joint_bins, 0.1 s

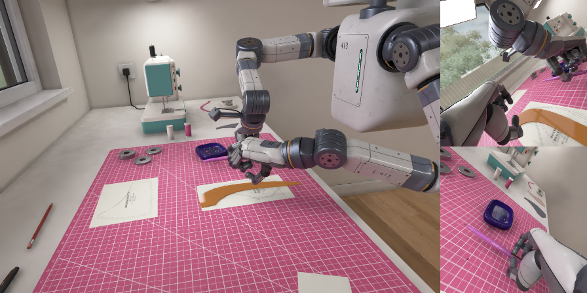R joints 89 3 -111 87 -93 106 -5, 387 -45 28, 0 0 -100, -1 -100 0, 0, tips 18 35 106, 19 56 108, 6 45 63, -10 42 56, -22 42 51. L joints -11 37 -3 124 59 -34 -23, 436 133 73, 49 -34 -80, -66 46 -60, 14, tips 17 -27 106, 17 -68 108, 6 -43 74, -10 -40 66, -21 -39 60. Torso joints 580. Camera 550 739 391, -11 -92 -37, -99 14 -6

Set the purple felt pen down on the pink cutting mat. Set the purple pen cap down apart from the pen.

131 129 126 138 121 125 121 0 128 128 128 128 128 128 128 128 128 128 128 128 128 128 128 130 122 124 129 119 125 132 37 128 128 128 128 128 128 128 128 128 128 128 128 128 128 128 128
